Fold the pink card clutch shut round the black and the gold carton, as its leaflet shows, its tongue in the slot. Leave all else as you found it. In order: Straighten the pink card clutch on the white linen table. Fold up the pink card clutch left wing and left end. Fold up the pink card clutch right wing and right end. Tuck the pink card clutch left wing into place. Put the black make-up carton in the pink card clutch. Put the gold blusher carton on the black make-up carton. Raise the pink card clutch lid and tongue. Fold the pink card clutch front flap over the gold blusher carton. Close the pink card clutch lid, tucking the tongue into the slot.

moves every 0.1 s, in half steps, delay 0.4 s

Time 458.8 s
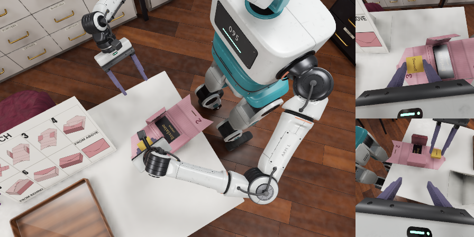C573 R450709346533584457421500439088e455667444 L460728291472589536579500561055e552679252

L565508551
L560508547
L544512536
L527512523502500499527
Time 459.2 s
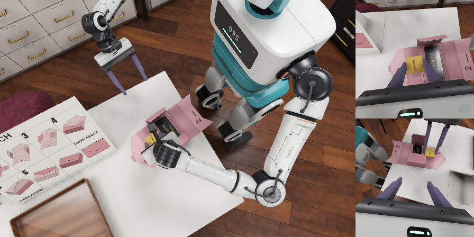C573 R450709346533584457421500439088e455667444 L469729298472589536579501561055e557680250

L514508510
hold
L501500502
hold
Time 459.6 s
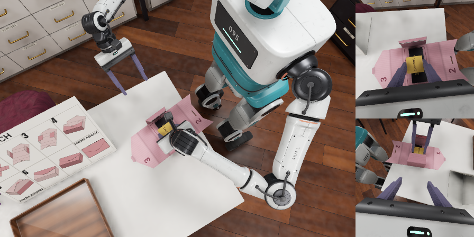C573 R450709346533584457421500439088e455667444 L480732307472589536579500561055e565682249

hold
L499496498
L504476495
L508450490
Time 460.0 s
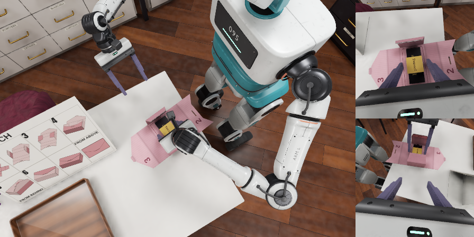C573 R450709346533584457421500439088e455667444 L482732308472589536579500561082e566682249

L511426484
R502500496500500500484 L508414476497500499460
R516502480501500502500 L485420462495500503460
R534504460504500502500 L459438450493500507460
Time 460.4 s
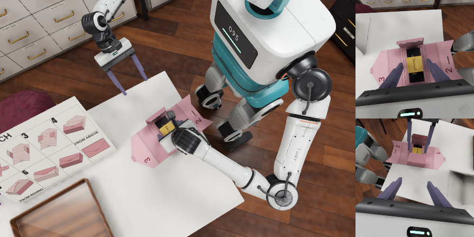C573 R450709346533584457421500439088e455667444 L482727307472589536579500561082e567680247

R550506440505500504500 L433474443490500511500
R560506427506500506500 L418504441487500513500
R566508421506500506500 L411520441487500513460
R566510421506500506500 L409524442488498515460
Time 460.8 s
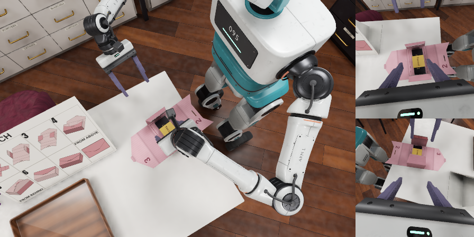C573 R453710343533585458421500439076e454667443 L481711300470589534579503562082e566674245

R564516422505500504500 L410536448486498516460
R564528424504500502500 L415548455486498516461
R552554436 L425562467485498514500
R540578451 L438572477487500513500
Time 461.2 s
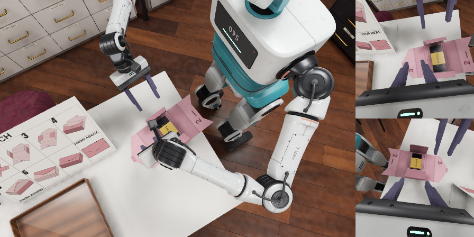C573 R468712325529588463421500438072e451667424 L460712286462589526578516560039e556673248

R530586462 L453566489490500511500
R525582468 L469552496492498510500
R517566478 L486528500
R510548486 L496510500
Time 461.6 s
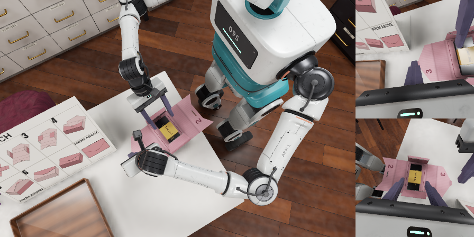C573 R479723311528589465421501438072e454672409 L444725279453587518576529558000e549677253

R506524494
R503514501
hold
hold
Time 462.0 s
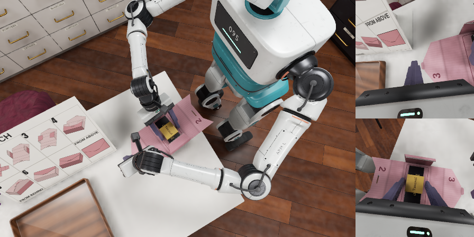C573 R483736306528589465421501438072e457678405 L440731278450585514574534558000e548680255

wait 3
L501512497
L500524496
L500528496
L502522499
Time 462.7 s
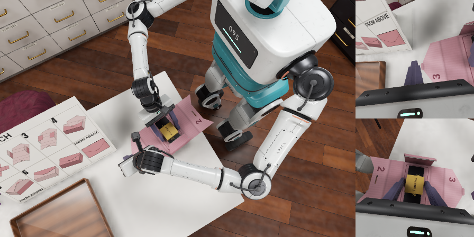C573 R483737305528589464421500438071e457679404 L440732278449585514574534558000e548680255

L504514502
L507506503
L509506506
L511504507
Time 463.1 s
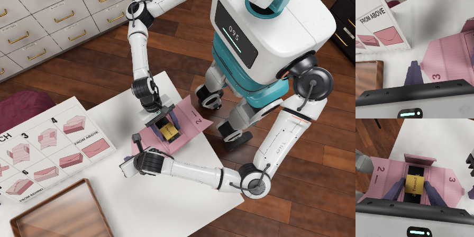C573 R483737305528589464421500438071e457679404 L440736278449585514574534558000e549682256

L509504506
L505502504
L505502504
hold
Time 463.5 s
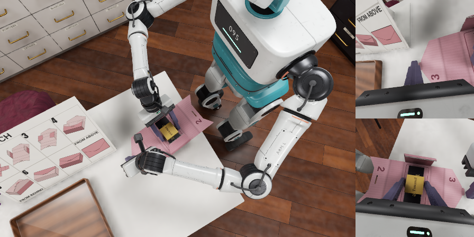C573 R483737305528589464421500438071e458679404 L441737278449585514574535558000e550682255

hold
hold
hold
hold
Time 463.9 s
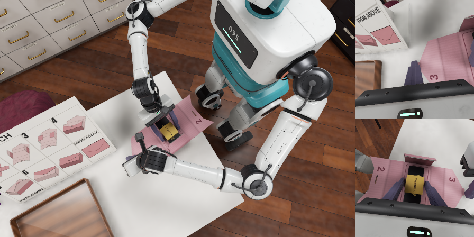C573 R483737305528589464421500438071e457679404 L442737279449585514573535558000e550682255

hold
L505500504
L505498504
hold
L504498502
L504496502
L505496504
L505496504
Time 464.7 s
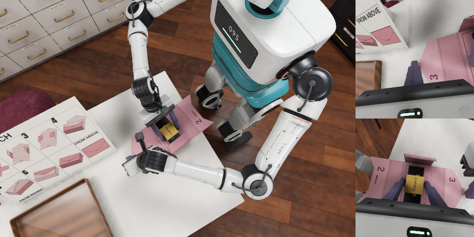C573 R483737305528589464421500438071e458679404 L442736279449585514574535558000e550682255

L506498506
L507498507
L508498509
hold
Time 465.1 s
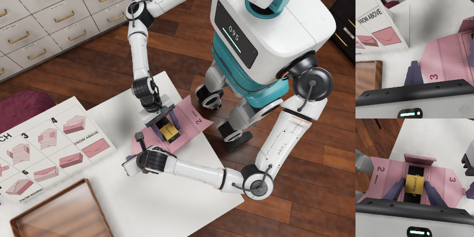C573 R483737305528589464421500438071e458679404 L442735279449585514573535558000e550682255

hold
hold
L501502502
L502502503
